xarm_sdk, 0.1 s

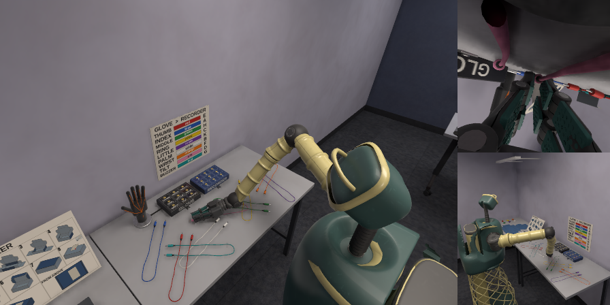R 794 -8 32, 44 84 -31, -88 47 1, 11. Base. Camera -9 565 1152, 58 -58 -58, -70 -72 3
arm.set_servo_cartesian([794.2, -8.4, 32.4, 178.9, 72.1, -119.0])
arm.set_gripper_position(82)
base.move(0.0, 0.0, 0.0)

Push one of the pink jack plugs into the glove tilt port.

arm.set_servo_cartesian([792.5, -11.7, 61.1, 178.9, 72.0, -119.0])
arm.set_gripper_position(3)
